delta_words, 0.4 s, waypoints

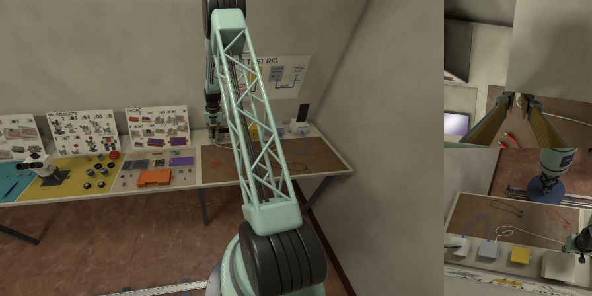R -59 769 898, 0 100 -1, 100 0 10, 16. Base. Camera 831, 0 69 72, 100 0 0

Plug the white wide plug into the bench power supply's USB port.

R left 1 away 9 tipaway 0 close 7 B500500500
